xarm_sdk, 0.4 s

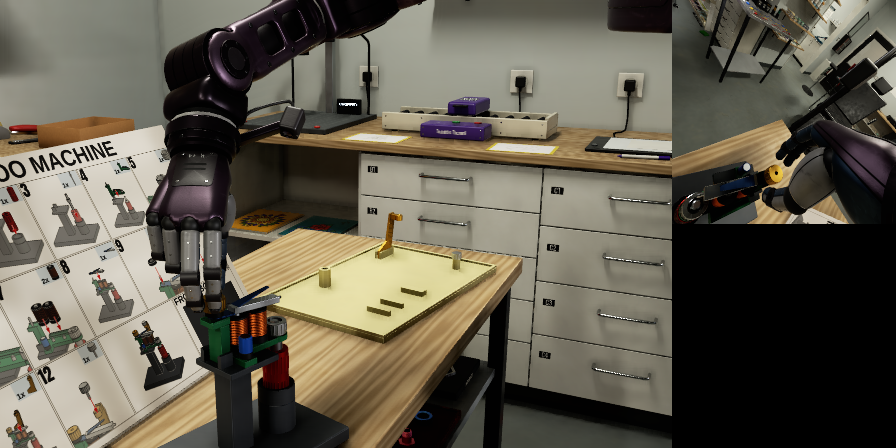R 502 75 176, 0 -1 -100, 11 99 -1, 33, tips 13 16 104, 20 62 105, 5 62 105, -8 34 53, -18 33 48. Base. Camera 435 683 402, -6 -96 -27, -100 7 0
arm.set_servo_cartesian([502.2, 74.6, 176.4, -179.4, 0.0, 173.8])
arm.set_gripper_position(352)
arm.move_thumb(13.1, 16.0, 104.4)
arm.move_index(19.5, 61.8, 105.3)
arm.move_middle(5.5, 62.2, 105.1)
arm.move_ring(-8.5, 34.1, 53.2)
arm.move_little(-18.4, 33.2, 48.3)
base.move(0.0, 0.0, 0.0)

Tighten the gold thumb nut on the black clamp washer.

arm.set_servo_cartesian([501.9, 76.6, 169.5, -180.0, -0.4, 209.2])
arm.set_gripper_position(154)
arm.move_thumb(13.1, 25.5, 103.9)
arm.move_index(19.5, 54.7, 104.8)
arm.move_middle(5.5, 55.0, 104.6)
arm.move_ring(-8.5, 33.9, 54.7)
arm.move_little(-17.4, 33.1, 49.7)
base.move(0.1, 0.0, 0.0)
